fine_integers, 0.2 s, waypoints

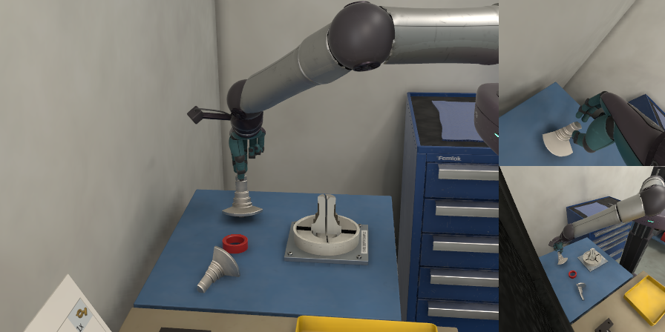R 582 -267 108, 0 -7 -100, 2 -100 7, 23, tips 15 28 124, 23 66 126, 6 66 125, -10 40 66, -22 39 60. Base. Camera 576 1156 690, -1 -93 -37, -100 2 -3
58154,-26651,10819,30757,308,-23,2315,1505,2774,12411,2350,6579,12565,612,6600,12506,-992,4050,6576,-2174,3883,5959,0,0,0

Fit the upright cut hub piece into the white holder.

58131,-26767,9872,30753,234,-12,1349,1504,3162,12411,2349,6002,12563,613,6125,12507,-993,4052,6541,-2155,3875,5955,1,-1,0
